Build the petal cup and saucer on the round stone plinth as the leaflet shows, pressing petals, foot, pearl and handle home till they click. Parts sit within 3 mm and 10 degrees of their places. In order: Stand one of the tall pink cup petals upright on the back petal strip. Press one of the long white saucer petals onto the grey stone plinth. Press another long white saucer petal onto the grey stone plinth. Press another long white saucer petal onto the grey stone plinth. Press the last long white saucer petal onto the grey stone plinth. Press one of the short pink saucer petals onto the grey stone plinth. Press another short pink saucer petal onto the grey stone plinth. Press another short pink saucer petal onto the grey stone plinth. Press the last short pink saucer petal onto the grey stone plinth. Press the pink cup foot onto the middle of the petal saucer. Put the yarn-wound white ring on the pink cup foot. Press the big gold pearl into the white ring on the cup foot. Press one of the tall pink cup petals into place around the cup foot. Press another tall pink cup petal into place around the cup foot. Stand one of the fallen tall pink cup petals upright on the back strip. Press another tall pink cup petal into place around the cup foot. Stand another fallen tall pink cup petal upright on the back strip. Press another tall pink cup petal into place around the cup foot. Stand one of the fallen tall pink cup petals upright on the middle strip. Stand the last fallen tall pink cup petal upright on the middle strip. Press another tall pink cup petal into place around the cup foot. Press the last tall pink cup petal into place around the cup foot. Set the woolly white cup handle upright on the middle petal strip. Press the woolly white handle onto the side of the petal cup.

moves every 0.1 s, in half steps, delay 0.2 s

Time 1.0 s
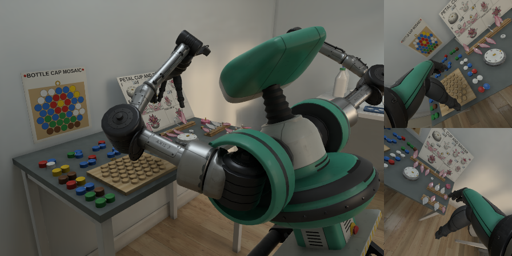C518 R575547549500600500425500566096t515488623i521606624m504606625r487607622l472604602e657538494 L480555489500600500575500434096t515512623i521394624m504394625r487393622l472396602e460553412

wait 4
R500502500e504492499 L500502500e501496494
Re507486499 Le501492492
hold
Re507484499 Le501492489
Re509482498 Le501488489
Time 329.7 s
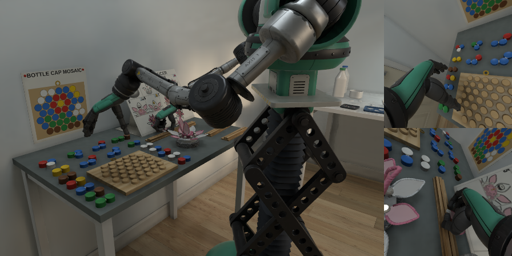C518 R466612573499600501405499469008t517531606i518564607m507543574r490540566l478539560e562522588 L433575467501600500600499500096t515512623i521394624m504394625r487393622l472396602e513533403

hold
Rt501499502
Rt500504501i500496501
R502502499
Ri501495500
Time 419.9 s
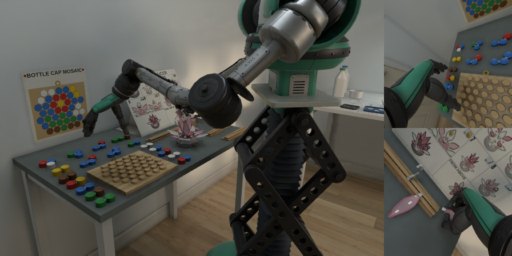C518 R501608622499600501404499529009t517530606i518564608m507544574r490540566l479539559e586509592 L433575467501600500600499500096t515512623i521394624m504394625r487393622l472396602e513533403

hold
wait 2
R494504502500508503500
R487510503501516504500
R487520503502516506500
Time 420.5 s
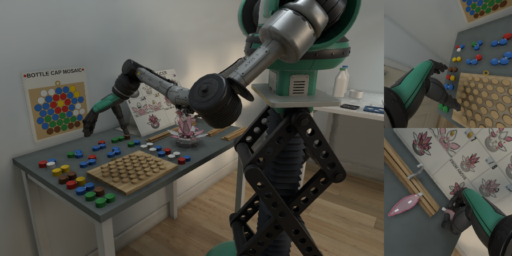C518 R500608622499600501404499529009t517530606i518564608m507544574r490540566l479539559e586510591 L433575467501600500600499500096t515512623i521394624m504394625r487393622l472396602e513533403

R491524502503512503500
R496522501
R497518500
R500512500
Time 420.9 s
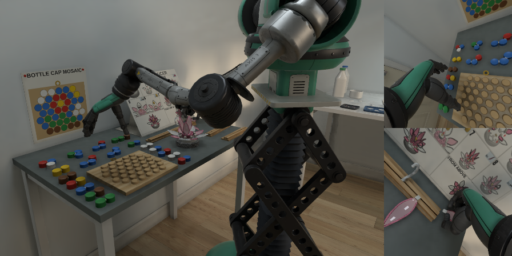C518 R498613623497600502408496539009t517530606i518564608m507544574r490540566l479539559e587519586 L433575467501600500600499500096t515512623i521394624m504394625r487393622l472396602e513533403

R500506500
R500502500
hold
hold
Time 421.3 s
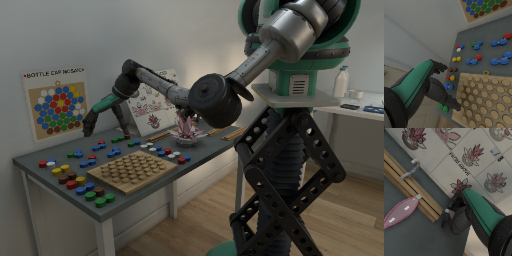C518 R498615623497600502408496539009t517530606i518564608m507544574r490540566l479539559e586520586 L433575467501600500600499500096t515512623i521394624m504394625r487393622l472396602e513533403

R500500500
R500502500
R500506500
R500510500
R500512500
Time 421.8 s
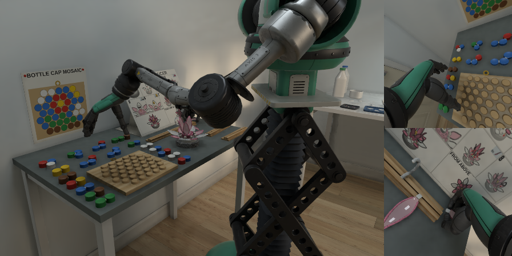C518 R498616623497600502408496539009t517530606i518564608m507544574r490540566l479539559e586520586 L433575467501600500600499500096t515512623i521394624m504394625r487393622l472396602e513533403

R500500500i500501500
R502498499t500499501
Rt500499501
hold
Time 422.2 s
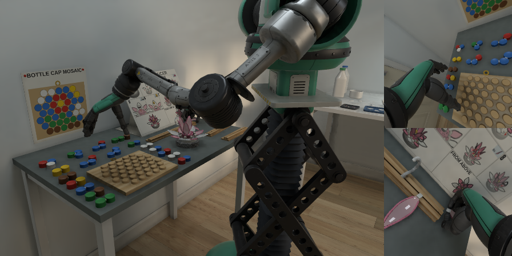C518 R498616623497600502408496539009t517530606i518564608m507544574r490540566l479539559e585520586 L433575467501600500600499500096t515512623i521394624m504394625r487393622l472396602e513533403

hold
hold
R501498502500504500500
R503496503500508503500
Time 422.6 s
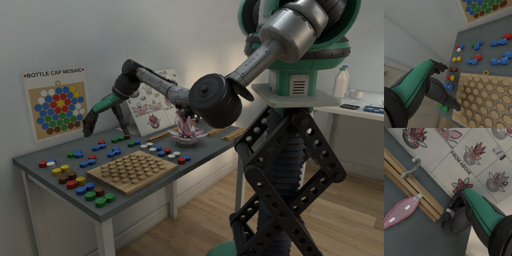C518 R498616623497600502408496539009t517530606i518564608m507544574r490540566l479539559e586520586 L433575467501600500600499500096t515512623i521394624m504394625r487393622l472396602e513533403

R503496503500508503500
R503498503500506500500
R501498502500504500500
hold
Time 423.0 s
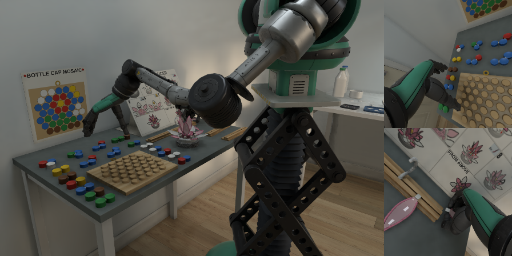C518 R499615623496600502410495543010t517530606i518564608m507544574r490540566l479539559e587523584 L433575467501600500600499500096t515512623i521394624m504394625r487393622l472396602e513533403

hold
Rt500503500i500497500
Rt500505500i500495500
hold
Ri500495500
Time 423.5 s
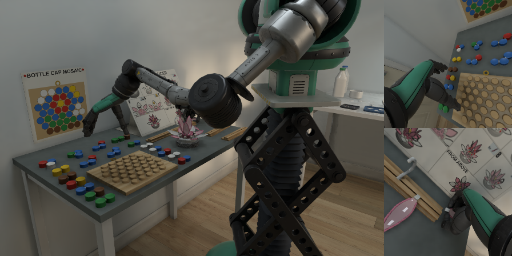C518 R499615623496600502410495544008t517531606i518563608m507544574r490540566l479539559e588523583 L433575467501600500600499500096t515512623i521394624m504394625r487393622l472396602e513533403

Ri500495500
Rt500501500i500495500
Rt500502500i500495500
Rt500499499i500499499
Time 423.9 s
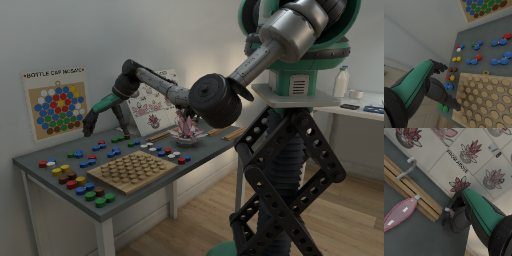C518 R499615623496600502410495544001t517534607i518557608m507544574r490540566l479539559e588523583 L433575467501600500600499500096t515512623i521394624m504394625r487393622l472396602e513533403

Rt501502498i501498498m500500497r500500498l500500498
Rr500500497
Rt501504499i501497499m500500497l501500497
Rt500503499i500497499m500500497r500500497
